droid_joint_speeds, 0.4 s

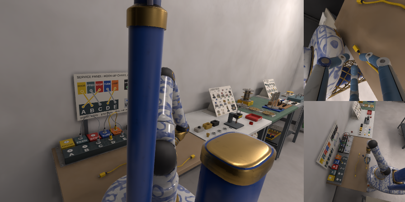R joints 36 46 -26 120 35 78 -8, 241 -130 64, -9 80 -60, 9 -59 -80, 27, tips 0 -21 147, 19 11 147, -19 11 146. Torso joints 577. Base. Camera -272 291 611, 76 -57 -30, -58 -81 6

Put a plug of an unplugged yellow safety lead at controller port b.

[0.00, 0.02, 0.01, 0.03, 0.02, -0.04, -0.02, 0.81, 0.000, 0.000, 0.000, 0.000, 0.000, 0.000, 0.000, 0.000, 0.000, 0.000, 0.000, 0.000, 0.000]
